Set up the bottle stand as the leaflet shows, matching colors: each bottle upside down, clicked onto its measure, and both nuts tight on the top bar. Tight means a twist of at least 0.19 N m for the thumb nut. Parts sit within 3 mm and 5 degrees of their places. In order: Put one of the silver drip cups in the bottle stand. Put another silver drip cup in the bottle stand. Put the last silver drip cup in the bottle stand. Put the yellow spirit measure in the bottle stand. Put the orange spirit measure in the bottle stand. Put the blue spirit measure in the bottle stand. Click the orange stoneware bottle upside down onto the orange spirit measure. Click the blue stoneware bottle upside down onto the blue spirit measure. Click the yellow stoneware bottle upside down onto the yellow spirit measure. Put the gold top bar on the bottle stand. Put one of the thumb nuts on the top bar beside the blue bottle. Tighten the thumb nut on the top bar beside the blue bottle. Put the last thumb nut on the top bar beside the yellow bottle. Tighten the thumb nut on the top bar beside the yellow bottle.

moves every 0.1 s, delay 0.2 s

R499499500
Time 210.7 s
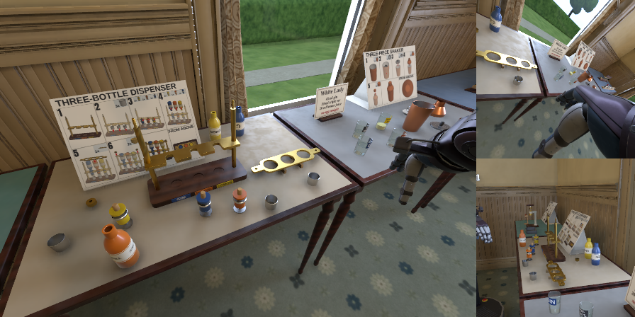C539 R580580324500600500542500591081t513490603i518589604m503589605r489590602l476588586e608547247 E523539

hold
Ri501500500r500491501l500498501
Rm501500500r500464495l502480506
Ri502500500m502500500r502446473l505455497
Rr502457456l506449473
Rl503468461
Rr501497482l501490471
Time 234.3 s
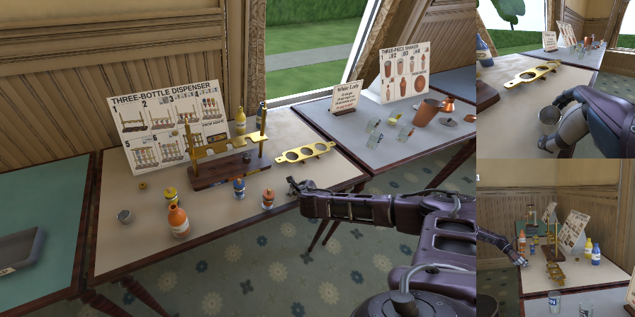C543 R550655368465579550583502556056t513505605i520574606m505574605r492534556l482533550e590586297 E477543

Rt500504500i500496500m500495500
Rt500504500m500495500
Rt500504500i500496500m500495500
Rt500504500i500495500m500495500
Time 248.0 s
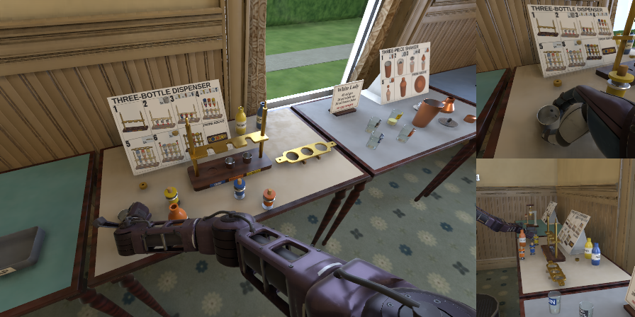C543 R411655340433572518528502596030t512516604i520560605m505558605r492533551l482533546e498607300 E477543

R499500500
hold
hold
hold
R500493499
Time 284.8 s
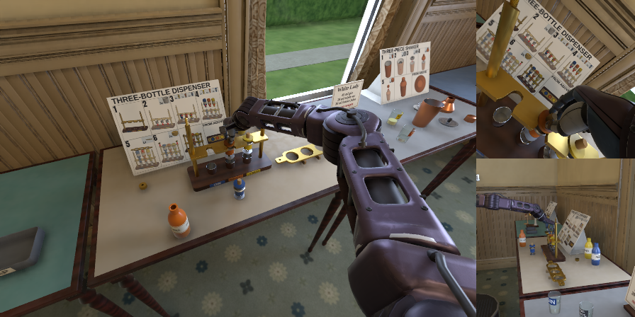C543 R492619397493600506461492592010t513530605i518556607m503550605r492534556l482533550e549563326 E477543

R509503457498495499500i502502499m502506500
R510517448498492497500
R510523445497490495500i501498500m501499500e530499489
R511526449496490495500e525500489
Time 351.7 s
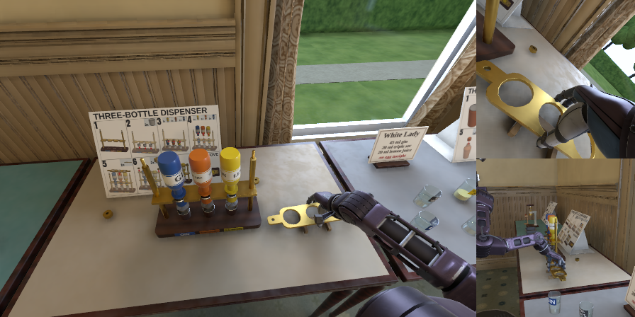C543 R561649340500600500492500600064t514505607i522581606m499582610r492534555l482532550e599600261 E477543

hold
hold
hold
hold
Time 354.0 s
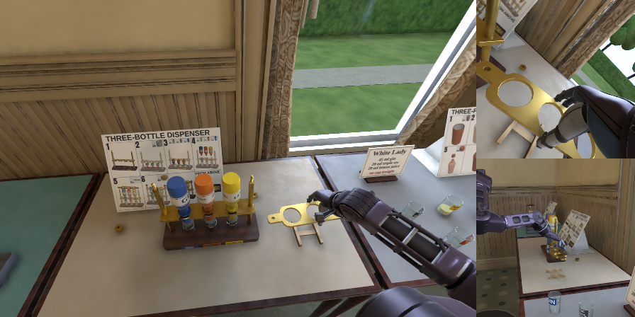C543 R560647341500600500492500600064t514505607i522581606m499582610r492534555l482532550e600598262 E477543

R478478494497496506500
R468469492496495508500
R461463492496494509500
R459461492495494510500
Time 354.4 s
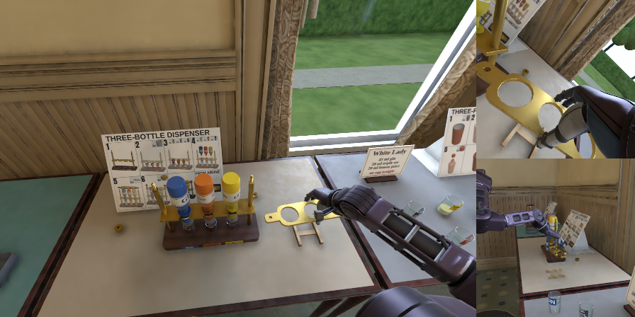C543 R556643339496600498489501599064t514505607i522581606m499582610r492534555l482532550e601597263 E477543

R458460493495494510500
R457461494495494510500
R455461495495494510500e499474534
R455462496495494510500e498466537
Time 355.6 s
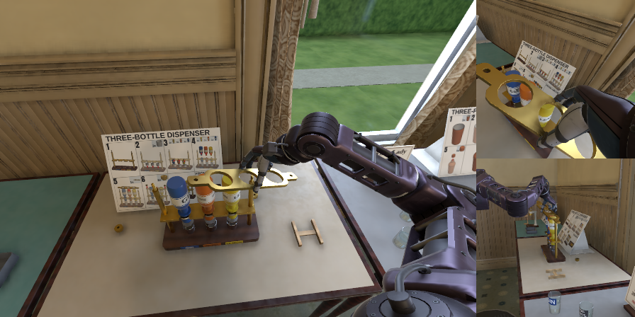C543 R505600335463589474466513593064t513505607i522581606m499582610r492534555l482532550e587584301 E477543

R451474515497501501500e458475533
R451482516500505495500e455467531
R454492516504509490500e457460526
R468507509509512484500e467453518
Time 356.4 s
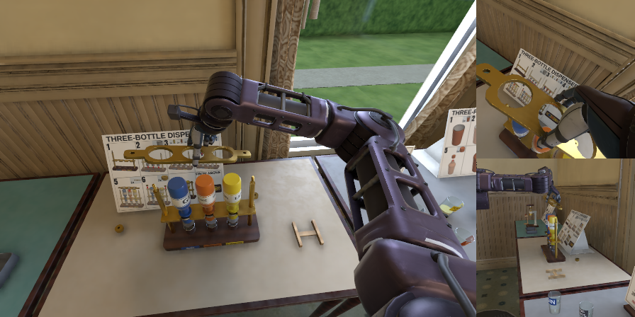C543 R473592345476595481481515597064t513505607i523581606m499582610r492534555l482532550e555561324 E477543

R505528496504504494500e488488501
R502516498501501498500e495495500
Re499499500
R500500498
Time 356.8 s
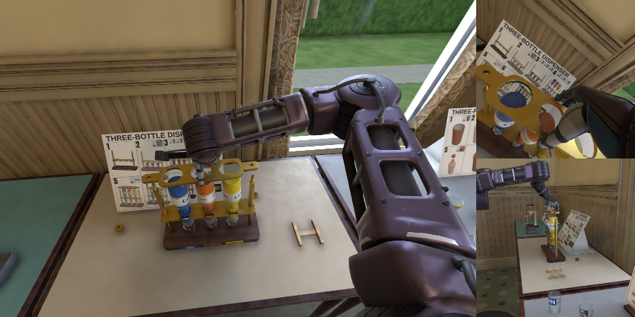C543 R476606343493600496495504600064t513505607i523581606m499582610r492534555l482532550e548548325 E477543

hold
hold
hold
hold
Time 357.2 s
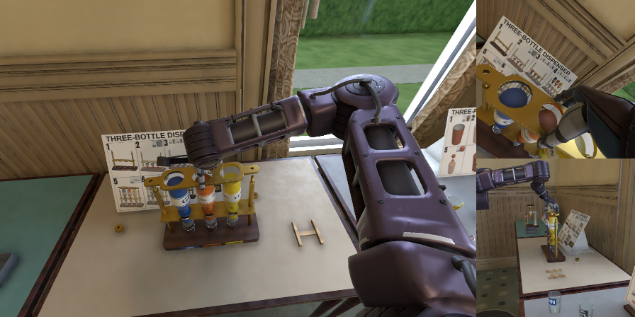C543 R476608343493600496495504600064t513505607i523581606m499582610r492534555l482532550e547548325 E477543

hold
hold
hold
R500498498
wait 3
R500501498501501501500e499497499
R500503498501502503500e501497499
R500504497
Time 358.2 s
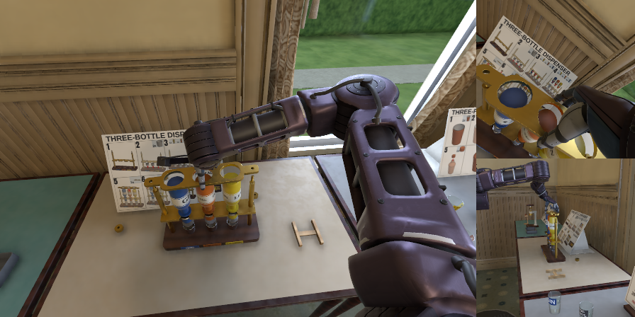C543 R476608343493600496495504600064t513505607i523581606m499582610r492534555l482532550e547548325 E477543

R501504498500501503500e502497499
hold
R500500498
hold
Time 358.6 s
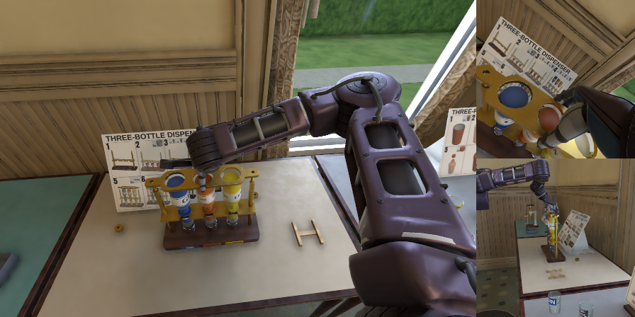C543 R477610343489599497497503600064t513505607i523581606m499582610r492534555l482532550e548547325 E477543

hold
hold
hold
hold
R499499499500500501500
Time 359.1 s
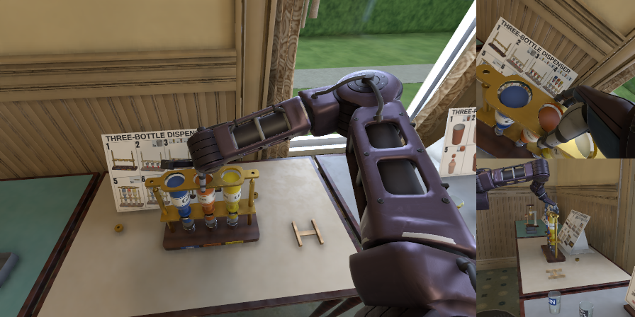C543 R477610342489599497497503600064t513505607i523581606m499582610r492534555l482532550e548547325 E477543

Re499495499
R499501499
R499503499e498496500
R500505499e498498500
R500505499
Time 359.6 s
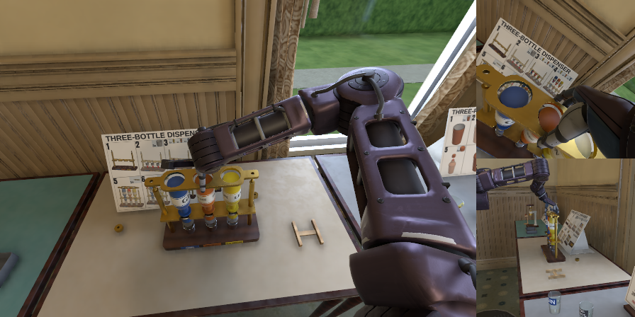C543 R476610343488599497497503600064t513505607i523581606m499582610r492534555l482532550e547546325 E477543

R500503499
hold
hold
hold
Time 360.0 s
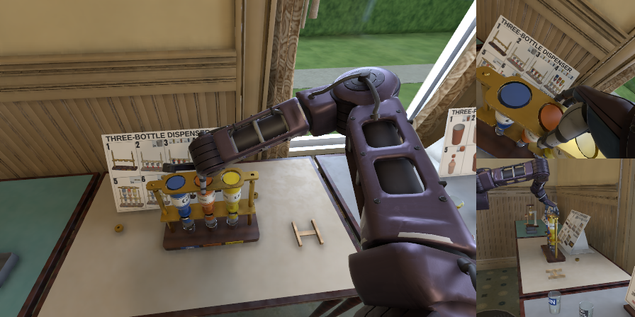C543 R477613343488599496496503600064t513505607i523581606m498581610r492534555l482532550e547546325 E477543

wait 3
R499492499
R499487499e500487497
R499488498
hold
hold
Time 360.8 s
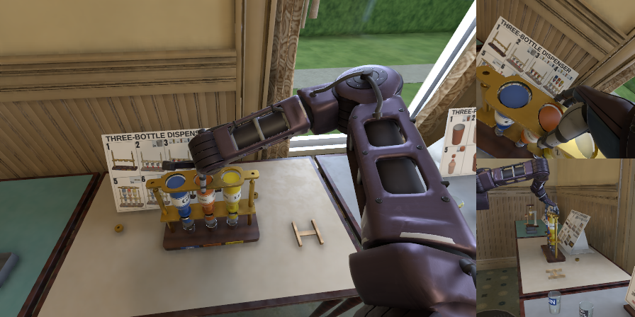C543 R477611343488599497497503600064t513505607i523581606m498582610r492534555l482532550e547544324 E477543

hold
hold
hold
hold
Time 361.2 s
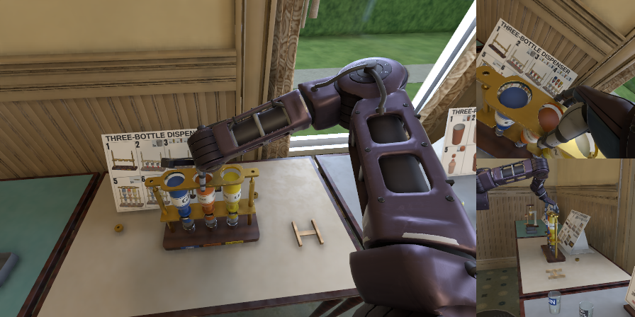C543 R477609343488599496497503600064t513505607i523581606m498582610r492534555l482532550e547542324 E477543

R500500499500500501500
R500501499499500502500
R500501499
R500500499500500501500
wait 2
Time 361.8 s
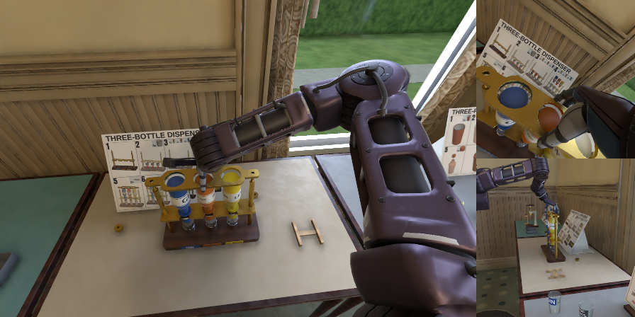C543 R477610343486599495496504600064t513505607i523581606m498582610r492534555l482532550e548543324 E477543

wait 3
R499498498
hold
R499500498
R499504498
R500506499
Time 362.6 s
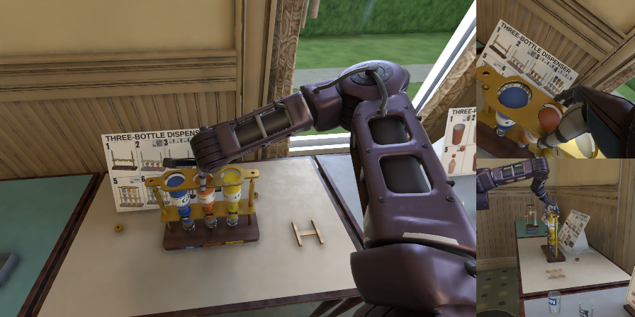C543 R477610343486599496497504600064t513505607i523581606m498581610r492534555l482532550e548543324 E477543

R500506499
hold
hold
hold
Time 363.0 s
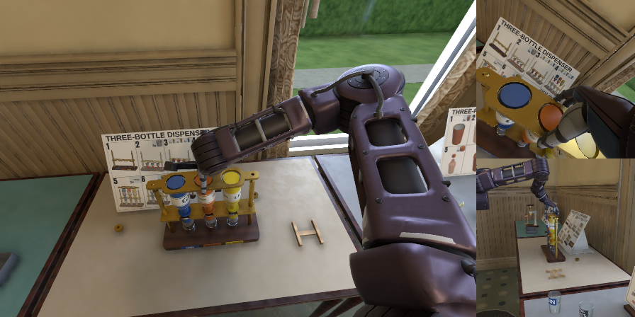C543 R477613343486599496496504600064t513505607i523581606m498581610r492534555l482532550e548544324 E477543

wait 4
R499505499500500501500
R500510499500501502500
R500513499500501503500
R499512499
R499508498
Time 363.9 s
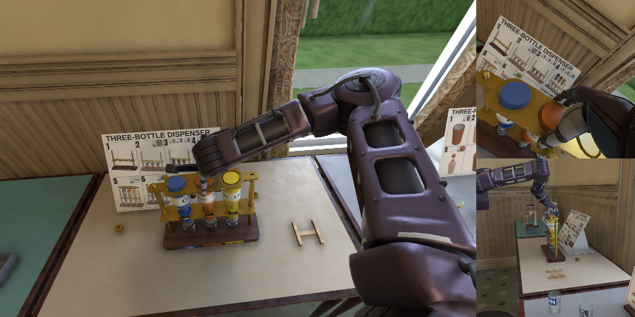C543 R477615343484599496497504600063t513505607i523581606m498581609r492534555l482532550e548546325 E477543

hold
hold
hold
hold
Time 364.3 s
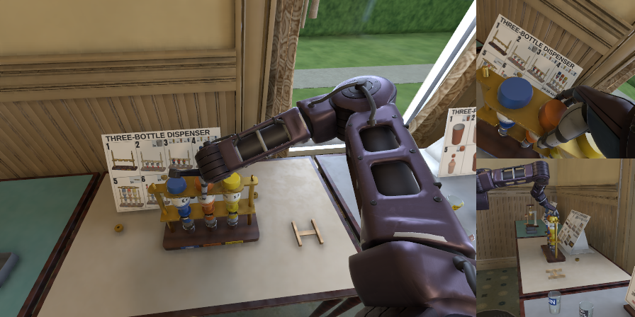C543 R476618343482598496497504600064t513505607i523582606m498581609r492534555l482532550e548549325 E477543

R499502499t501518500i499490501m500494500
Rt499500500i500499500m500499500
Rt500499500i500501500m500499500
Rm500499500
R501493499
R503478500e508483496
R509465504500497501500t500503500
R517458509500493502500
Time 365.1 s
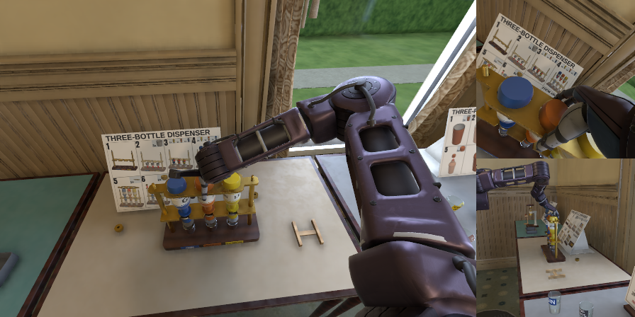C543 R477618343483598496497504600068t512502606i523584606m498582609r492534555l482532550e548549325 E477543

R527459516501487504500t500496499i499502500m502501499
R536465522502482505500t500491499i498503500m504503498
R543473524504478504500t500490498m505504497e557502472
R548480521505476502500t500493499i498501500m504504498e553507470
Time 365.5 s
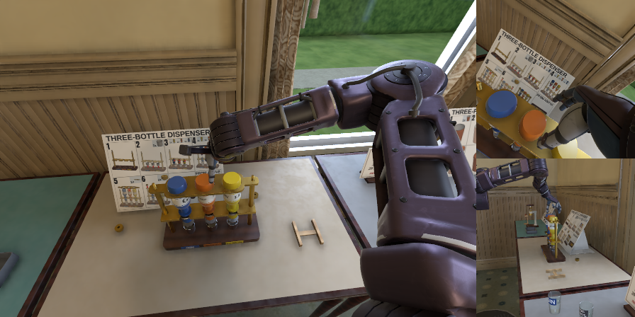C543 R483603347480598494488503599066t513504606i523583606m499581609r492534555l482532550e560542321 E477543

R547495517507477500500t500496499m503503498e543513473
R544514515507478497500
R536533514507482495500
R525544516505486495500t500499500i500501500
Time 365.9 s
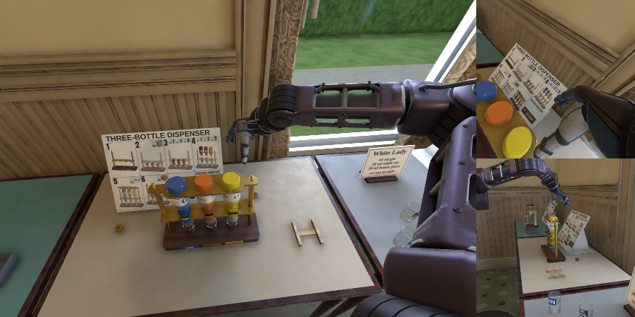C543 R501596356478597494458496591079t513494605i520585606m504586606r492534555l482532550e581544309 E477543

R516551517504490495500e497521506
R509552517503492495500
R506555516502493494500
R505554516502494495500
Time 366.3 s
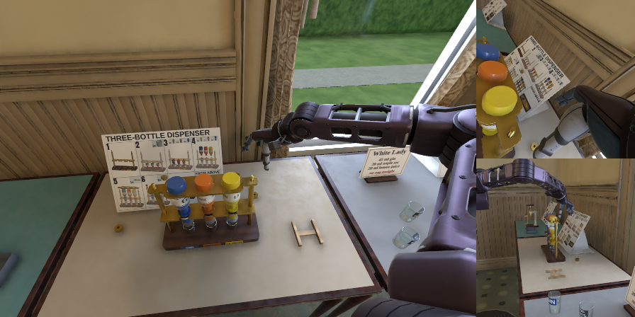C543 R513611363485599497440493580081t513492604i520586605m505586605r492534555l482532550e585552308 E477543

R503554516502495495500
R502555517502496496500
R501554517501496496500
R500553517501496496500
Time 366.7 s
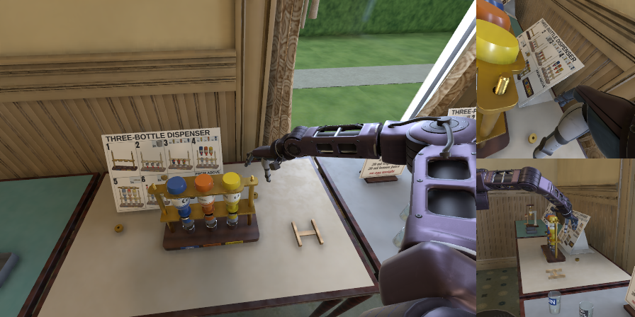C543 R516633370492600498433496574081t513492604i520586605m505586605r492534555l482532550e578560314 E477543

R499553517502496496500
R498553515502497496500
R498547510501498497500
R498537504
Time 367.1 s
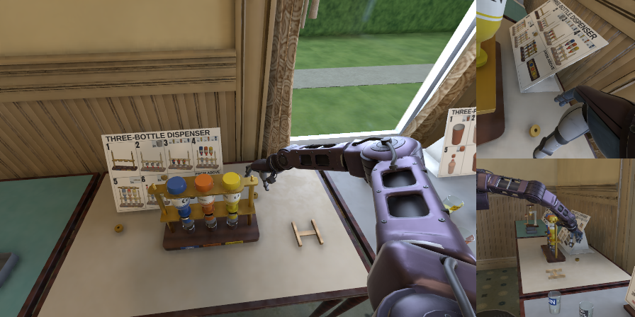C543 R517655377497600499428499570081t513492604i520586605m505586605r492534555l482532550e567575318 E477543

R499524501
R499510499
hold
hold
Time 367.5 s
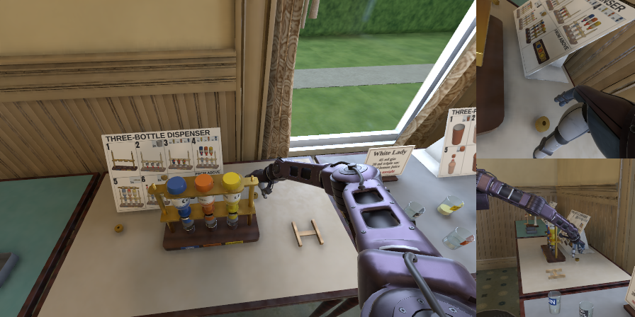C543 R517671381500600500427500568081t513492604i520586605m505586605r492534555l482532550e558590317 E477543

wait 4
Ri499501500m500499500
Rt500499500i498501500m500488499
Rt500498499i495502499m499464487
Rt500497499i494502499m500454467
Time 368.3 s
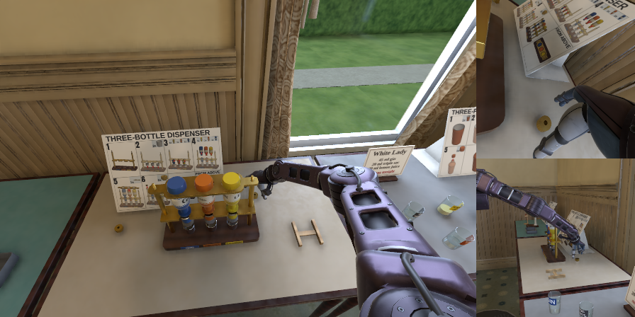C543 R516671381500600500427500569081t513493604i520586605m505586605r492534555l482532550e558590317 E477543

Rm501467461
Rm501486472
hold
Rm500499496
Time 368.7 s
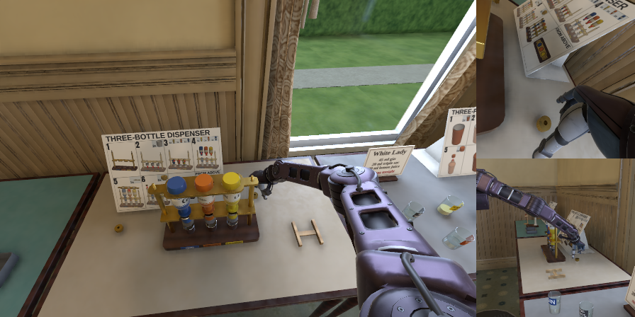C543 R516671381500600500427500569061t513490603i514588604m505539575r492534555l482532550e558590317 E477543

hold
R500503499t500516501i499488501
R500511500
R500517499t500514500i500487500
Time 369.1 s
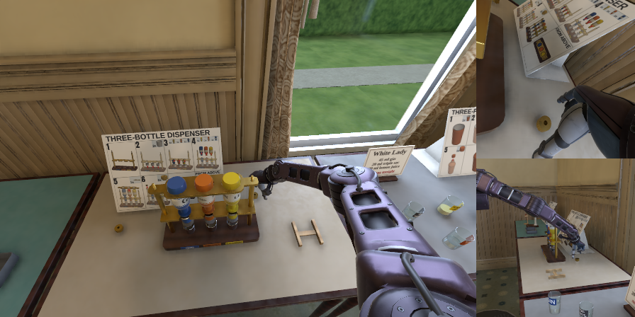C543 R516671381500600500427500569059t513490603i513588604m505536563r492534555l482532550e558590317 E477543

R500518499t500509500i500489500
R500513499i500493500m500500499
Rt500504500i500496500
Rt500505500i500497500
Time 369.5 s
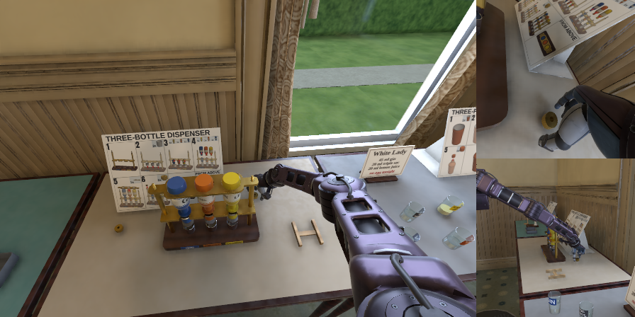C543 R517678381500600500427500569033t513508604i513570605m505536563r492534555l482532550e553596315 E477543

R499499498t500501500i500499500
Rt500503500i500495500
Rt500499500i500501500m500500501
Rt500504500i500495500
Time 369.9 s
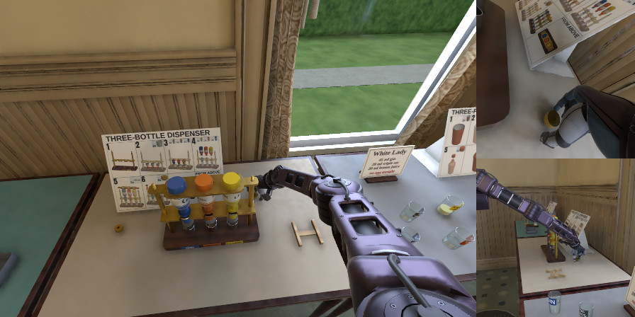C543 R517679381500600500427500569027t513512605i513567605m505536562r492534555l482532550e552598315 E477543

Rt500504500i500495500
Rt500505500i500495500
Rt500504500i500495500
Rt500504500i500495500
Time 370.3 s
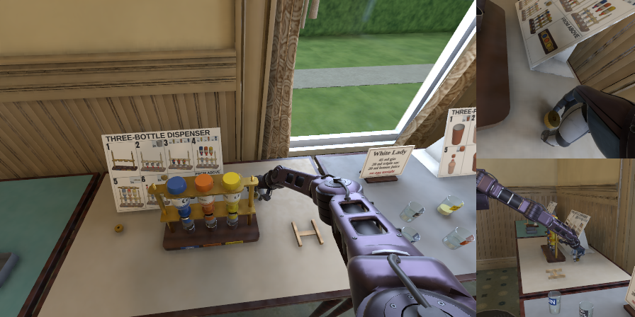C543 R517679381500600500427500569021t513515605i513562605m505536563r492534555l482532550e552598315 E477543

Rt500504500i500495500
Rt500505500i500495500
Rt500505500i500495500
Rt500502499i500497499
Rt501506498i501493498m500500498r500500499l500501499
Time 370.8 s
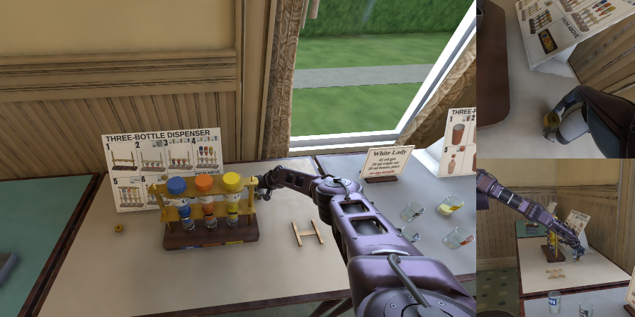C543 R517679381500600500427500569014t513520605i513557606m505536563r492534555l482532550e552597315 E477543

Rt501511497i502489496m500500497r500500497l501500498
Rl501500498
Rm500500497l501500498
Ri501491498m500500497r500500498l501500498
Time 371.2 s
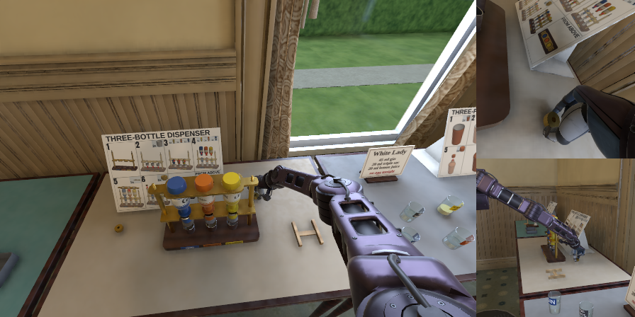C543 R517679381500600500427500569013t513521604i513556605m505536561r492534554l482533549e552597315 E477543

R499495499r500500498l500500498
R499489499m500500497r500500498l500500498
R500484499e512483506
R500483499m500500497r500500498l500500498
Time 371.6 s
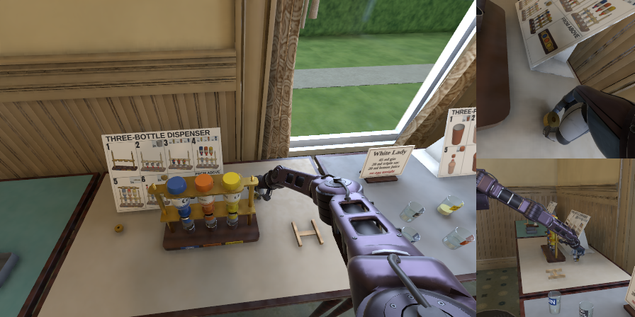C543 R517678381500600500427500569012t513521604i513556605m505536558r492534551l483533546e552597315 E477543

R500487499
R499493499
Rm500501499r500501499l500501499
hold
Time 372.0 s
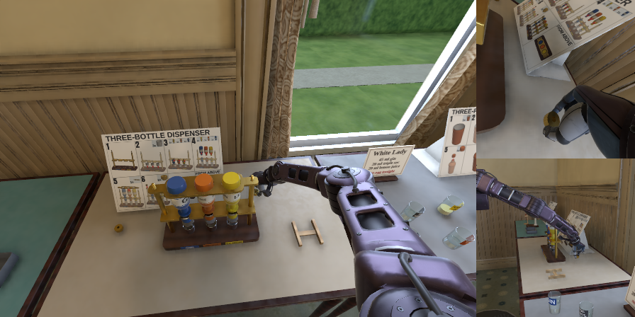C543 R517673381500600500427500569012t513521604i513556605m505537554r492534549l482533544e556591317 E477543

hold
hold
Rm500500499r500501499l500501499
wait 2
R499484498500493501500
R497468498500487502500
R496453498501483503500
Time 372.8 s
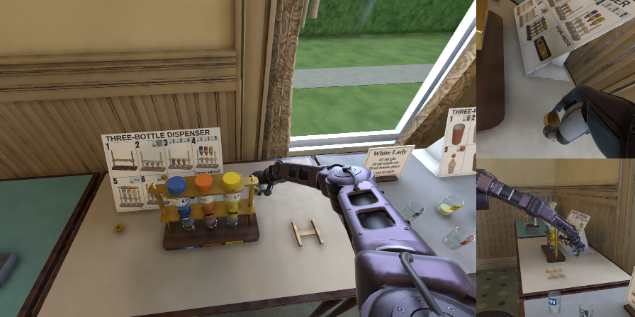C543 R517672381500600500427500569013t513521604i513556605m505537552r492535547l482535543e557591317 E477543

R495447496501483503500
R494444495500485502500
R492443493500489501500e516469502
R491444492500492501500e514468502
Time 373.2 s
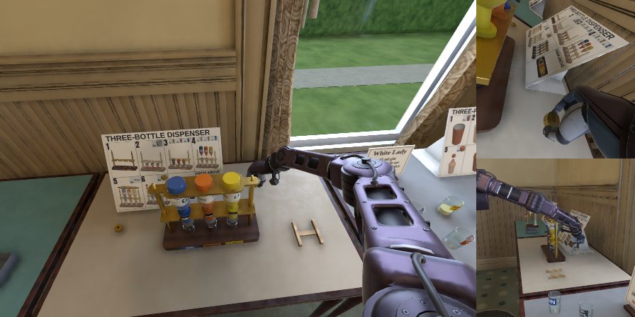C543 R515657380497600501415497553013t513522604i513556605m505537552r492535547l482535543e563584317 E477543

R491444492500495500500
R491444492500497500500
R492444491500497499500
R491444491
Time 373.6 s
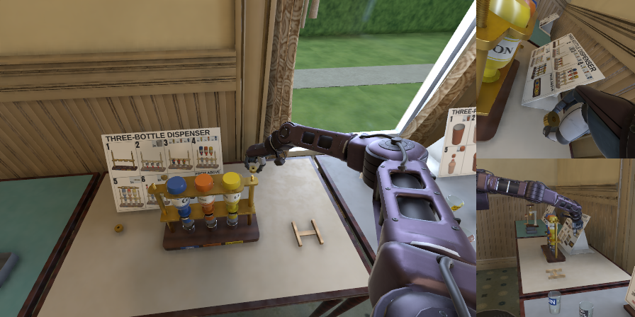C543 R512635378496600501409496542013t513522604i513556605m505537552r492535547l482535543e569571318 E477543

R490444491500498498500
R489445492500498498500e499474500
R489447493500497498500
R490455494499498498500
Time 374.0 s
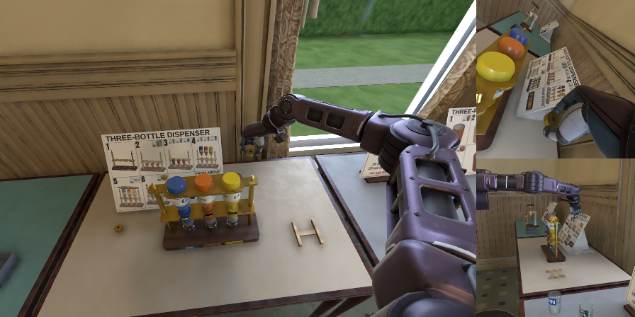C543 R509612375497600501408497539012t513522604i513556605m505537552r492535547l482535543e572562317 E477543

R492466495500498498500
R495480497
hold
hold
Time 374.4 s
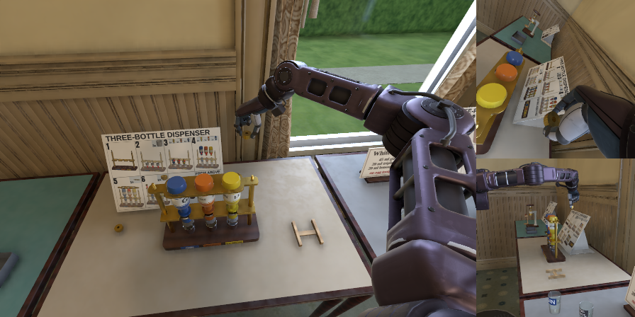C543 R505594373500600501407500536012t513522604i513556605m505537552r492535547l482535543e571553318 E477543

hold
R499499499
hold
B500505498
B500515494
